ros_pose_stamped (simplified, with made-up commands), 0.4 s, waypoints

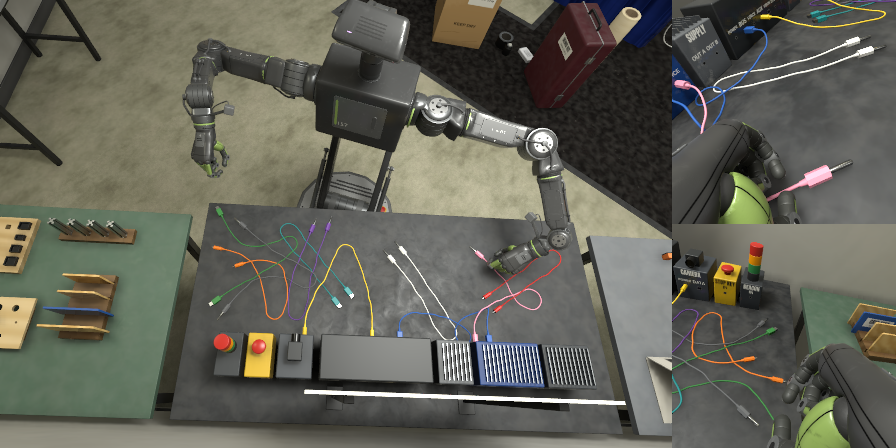R 360 -347 231, 4 38 -93, 100 -7 1, 4, tips 17 33 106, 18 61 108, 6 44 74, -10 40 66, -21 39 59. L 292 568 32, -18 -32 -93, -86 50 -1, 5, tips 18 -33 107, 18 -61 108, 6 -43 74, -10 -40 66, -22 -40 59. Base. Camera 867 108 1258, -40 -7 -92, -29 96 6
right_pose: {position: {x: 0.3600, y: -0.3469, z: 0.2310}, orientation: {x: -0.716, y: -0.671, z: -0.145, w: 0.127}}
right_gripper: {position: 0.0039}
right_thumb: {thumb_x: 0.0172, thumb_y: 0.0333, thumb_z: 0.1064}
right_index: {index_x: 0.0181, index_y: 0.0609, index_z: 0.1079}
right_middle: {middle_x: 0.0063, middle_y: 0.0436, middle_z: 0.0741}
right_ring: {ring_x: -0.0098, ring_y: 0.0401, ring_z: 0.0660}
right_little: {little_x: -0.0215, little_y: 0.0392, little_z: 0.0594}
left_pose: {position: {x: 0.2921, y: 0.5684, z: 0.0322}, orientation: {x: 0.488, y: -0.852, z: 0.097, w: 0.162}}
left_gripper: {position: 0.0045}
left_thumb: {thumb_x: 0.0176, thumb_y: -0.0329, thumb_z: 0.1065}
left_index: {index_x: 0.0179, index_y: -0.0614, index_z: 0.1078}
left_middle: {middle_x: 0.0061, middle_y: -0.0434, middle_z: 0.0743}
left_ring: {ring_x: -0.0100, ring_y: -0.0400, ring_z: 0.0661}
left_little: {little_x: -0.0218, little_y: -0.0396, little_z: 0.0593}
base: {forward: 0.0000, left: 0.0000, turn_left: 0.000}

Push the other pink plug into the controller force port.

right_pose: {position: {x: 0.3595, y: -0.3471, z: 0.2312}, orientation: {x: -0.716, y: -0.671, z: -0.145, w: 0.128}}
right_thumb: {thumb_x: 0.0172, thumb_y: 0.0332, thumb_z: 0.1064}
right_index: {index_x: 0.0178, index_y: 0.0607, index_z: 0.1070}
right_middle: {middle_x: 0.0059, middle_y: 0.0438, middle_z: 0.0743}
right_ring: {ring_x: -0.0101, ring_y: 0.0405, ring_z: 0.0658}
right_little: {little_x: -0.0211, little_y: 0.0392, little_z: 0.0590}
left_pose: {position: {x: 0.2921, y: 0.5684, z: 0.0262}, orientation: {x: 0.489, y: -0.852, z: 0.096, w: 0.162}}
left_gripper: {position: 0.0049}
left_thumb: {thumb_x: 0.0172, thumb_y: -0.0327, thumb_z: 0.1058}
left_index: {index_x: 0.0177, index_y: -0.0610, index_z: 0.1072}
left_middle: {middle_x: 0.0057, middle_y: -0.0439, middle_z: 0.0740}
left_ring: {ring_x: -0.0100, ring_y: -0.0400, ring_z: 0.0659}
left_little: {little_x: -0.0216, little_y: -0.0396, little_z: 0.0594}
base: {forward: 0.0001, left: 0.0001, turn_left: -0.001}
